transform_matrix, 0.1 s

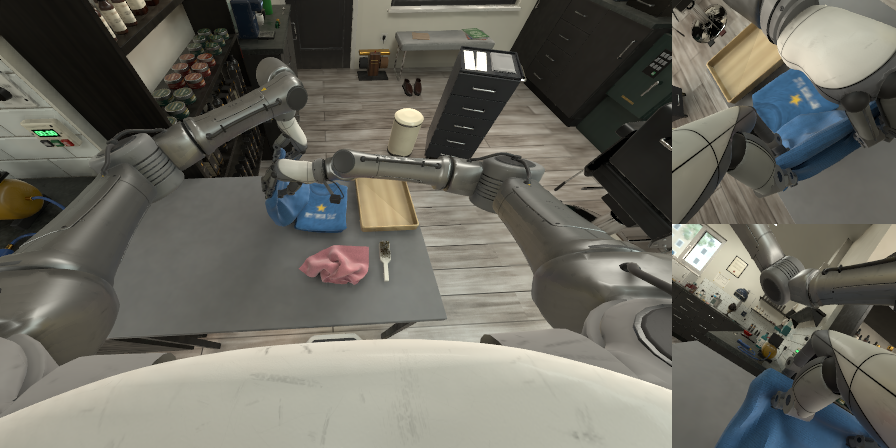R 553 162 190, 0 67 -74, 3 74 67, 4, tips 16 35 135, 26 53 135, 9 56 138, -11 53 132. L 684 140 190, 0 59 -81, 4 81 59, 4, tips 16 -33 135, 25 -52 135, 9 -53 136, -11 -52 132. Base. Camera 127 -3 681, 54 -3 -84, -5 -100 0
right matrix: -0.999 0.033 0.003 0.553 0.027 0.744 0.667 0.162 0.020 0.667 -0.745 0.190; gripper: 0.004; thumb: 0.016 0.035 0.135; index: 0.026 0.053 0.135; middle: 0.009 0.056 0.138; ring: -0.011 0.053 0.132
left matrix: -0.999 0.039 0.004 0.684 0.034 0.810 0.585 0.140 0.020 0.585 -0.811 0.190; gripper: 0.004; thumb: 0.016 -0.033 0.135; index: 0.025 -0.052 0.135; middle: 0.009 -0.053 0.136; ring: -0.011 -0.052 0.132
base: 0.000 0.000 0.000

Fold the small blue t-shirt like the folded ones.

right matrix: -0.999 0.035 0.004 0.553 0.029 0.743 0.669 0.164 0.020 0.669 -0.743 0.175; gripper: 0.001; thumb: 0.022 0.076 0.115; index: 0.019 0.032 0.125; middle: 0.005 0.040 0.129; ring: -0.011 0.052 0.131
left matrix: -0.999 0.041 0.003 0.683 0.035 0.808 0.588 0.142 0.022 0.588 -0.809 0.176; gripper: 0.000; thumb: 0.022 -0.076 0.116; index: 0.019 -0.030 0.124; middle: 0.005 -0.041 0.129; ring: -0.011 -0.051 0.131
